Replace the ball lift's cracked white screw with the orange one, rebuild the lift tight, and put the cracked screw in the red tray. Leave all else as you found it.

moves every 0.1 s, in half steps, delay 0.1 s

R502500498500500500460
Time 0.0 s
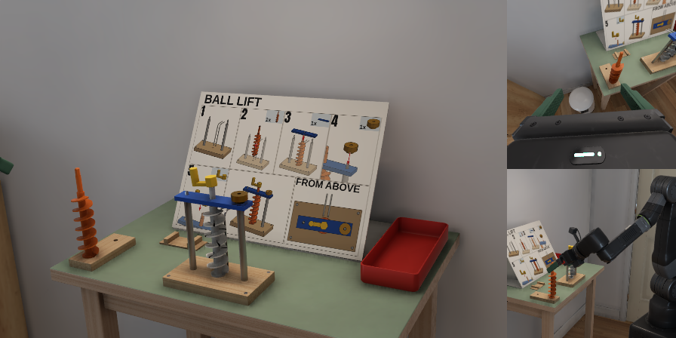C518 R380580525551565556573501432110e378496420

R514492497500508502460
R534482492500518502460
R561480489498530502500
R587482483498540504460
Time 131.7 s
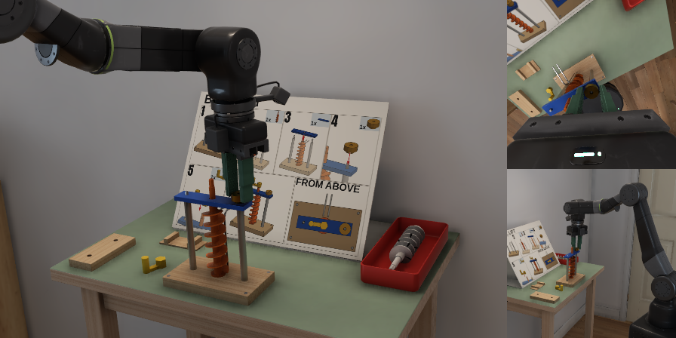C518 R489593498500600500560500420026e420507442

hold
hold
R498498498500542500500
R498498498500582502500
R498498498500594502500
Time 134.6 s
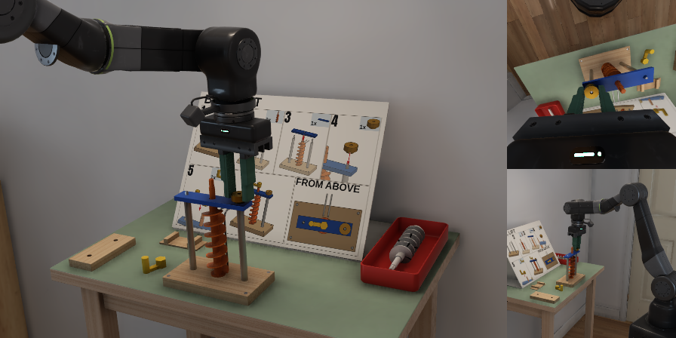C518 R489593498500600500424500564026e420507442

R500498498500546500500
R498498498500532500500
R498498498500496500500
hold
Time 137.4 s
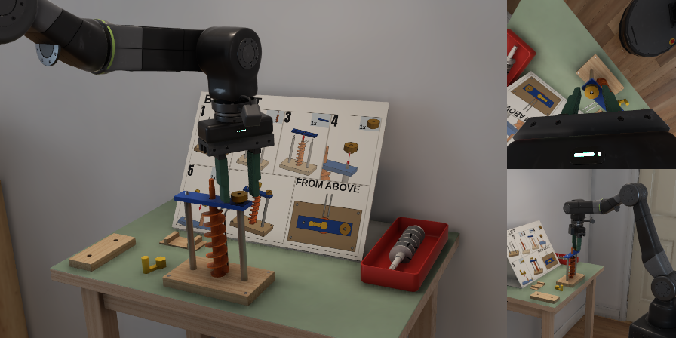C518 R489593498500600500408500460040e420507442

R479446511497464484500
R463444522495452480500
R446454535495446478500
R432468542495446478500
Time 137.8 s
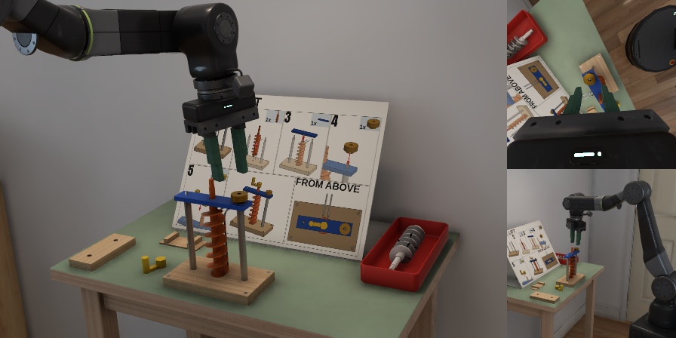C518 R485582501511599499423508437036e413504439

R422482546497448480500
R421494548497448480500
R426514546495448480500
R434530542495446480500
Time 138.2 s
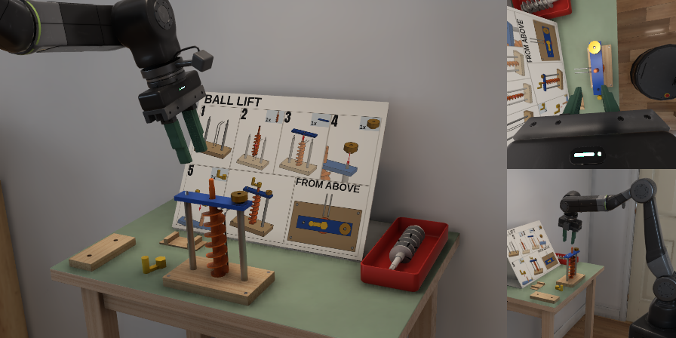C518 R469578511526596503457515411036e402500436

R446548537497444478500
R456560530497444478500
R467574524497444478500
R475582519497444478500
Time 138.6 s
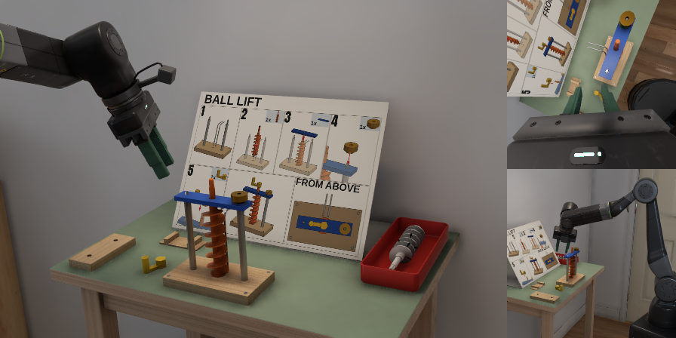C518 R456588520539591513500514401036e396500436

R483588515497444480500
R489592511495446480500
R494588506497452480500
R496580504497458484500
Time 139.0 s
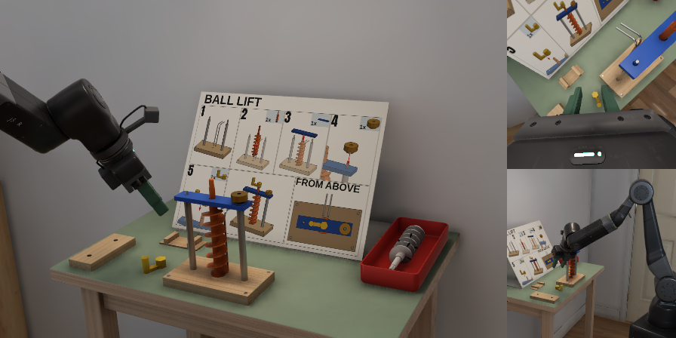C518 R452607524544585528543507410036e396502442

R498562502497468490500
R498544500500478494500
R500522498502490496500
hold
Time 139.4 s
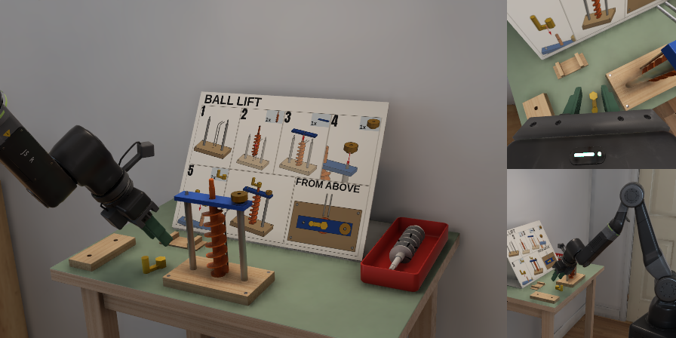C518 R451622525544582537565500424036e401505449

hold
hold
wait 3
R502498498
hold
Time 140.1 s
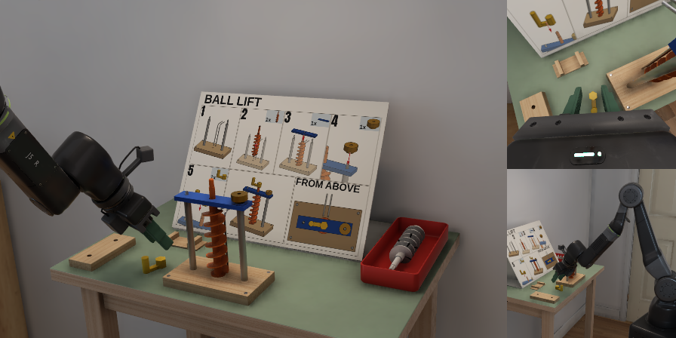C518 R451622525544581538565500424036e402506449

hold
hold
R498512498
R498526496
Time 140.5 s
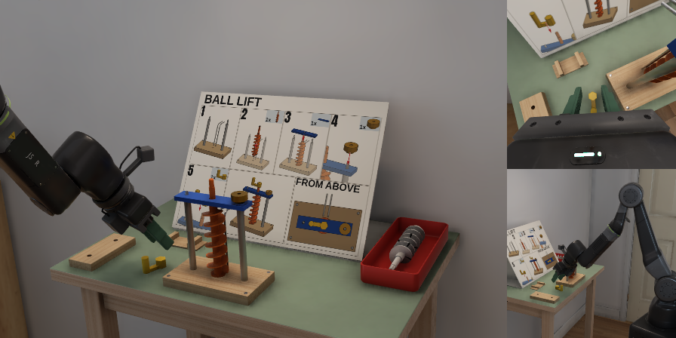C518 R451623525544581538565500424036e402506449

R500532496
R500528498500498500500
R500524498
R500518498
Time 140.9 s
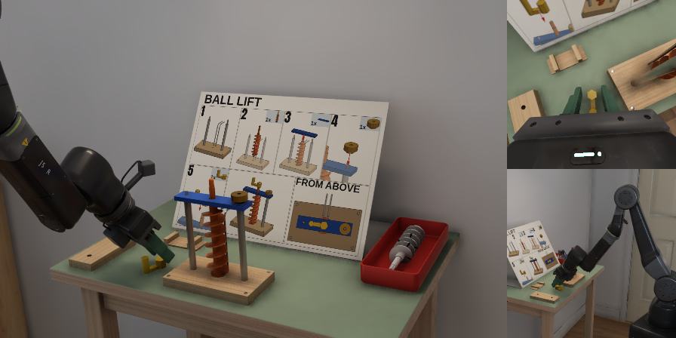C518 R451629525544581538566500425036e405508453

R500510498
hold
hold
R500498498500500500464
hold
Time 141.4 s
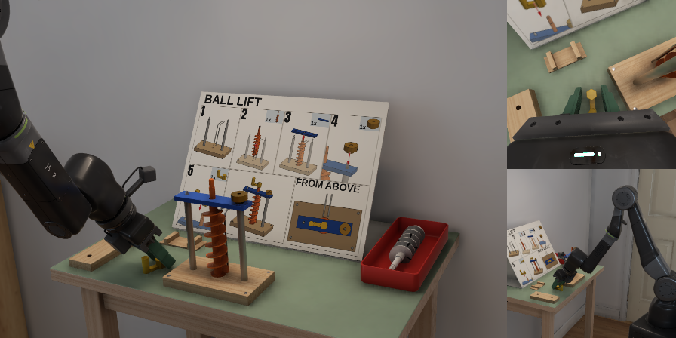C518 R451632525544581538566500425036e407509454

hold
hold
hold
hold
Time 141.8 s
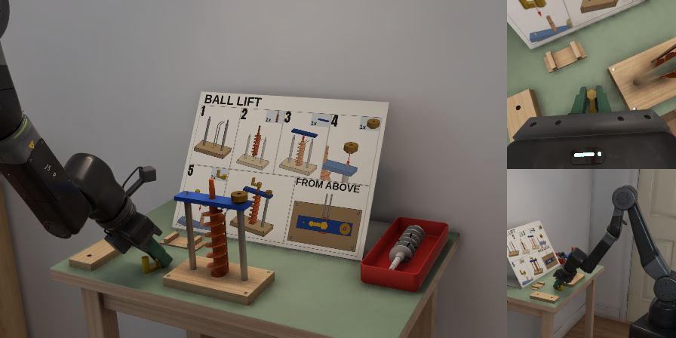C518 R451632525544581538566500425017e407509454

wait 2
R502476498500510500500
R504452494500520500500
R501430488500530500500
R503414482500540500500
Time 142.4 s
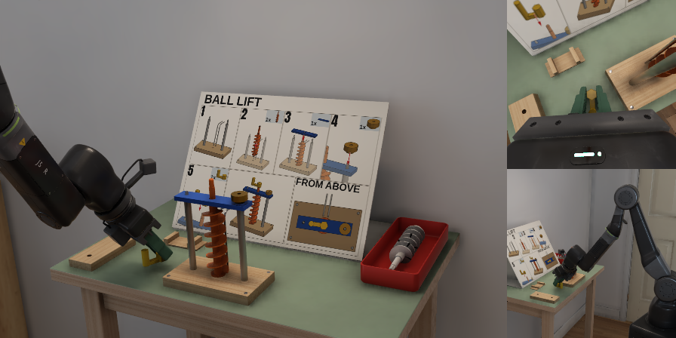C518 R452627525546582535560500420017e403507452

R504408470498544500500
R506410460498544500500
R507416450500546500500
R511424437500546500500
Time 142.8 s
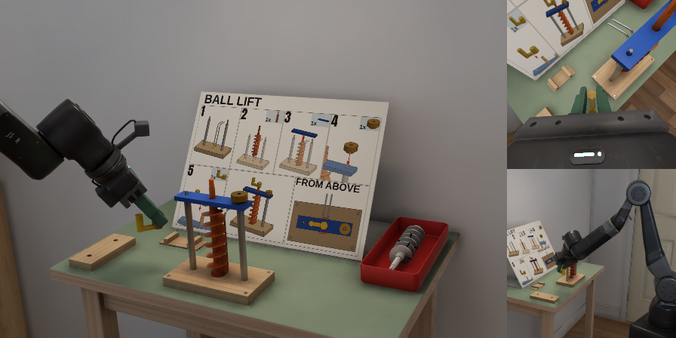C518 R453608519554582519533500406017e395502442

R516432425498546500500
R524440423498546500500
R543444446500546498500
R563448473500546498500
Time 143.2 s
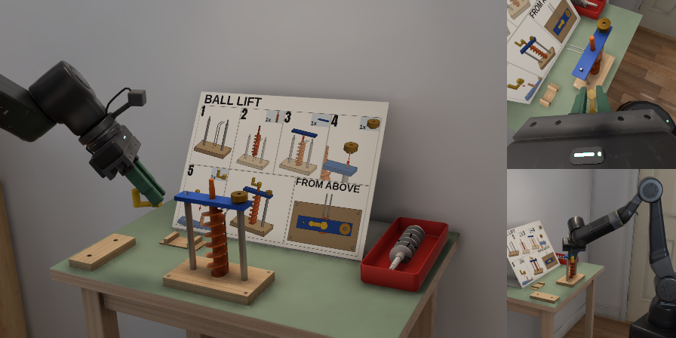C518 R456593504557582500500500400017e393498431

R578452498498546500500
R583456510498544500500
R571466512500538498500
R552480507500530498500
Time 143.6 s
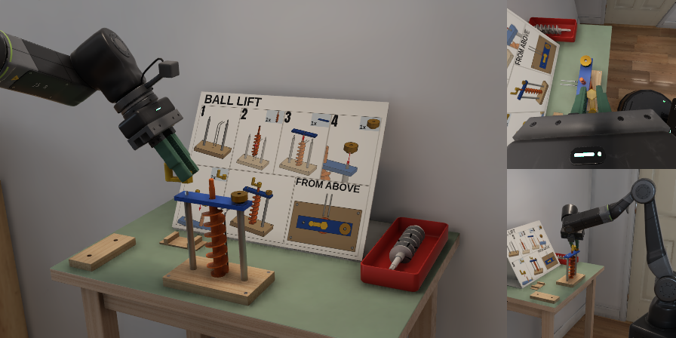C518 R472582502553582480466500406017e400501439

R528500502500518498500
R508514500500508498500
R500510498
hold
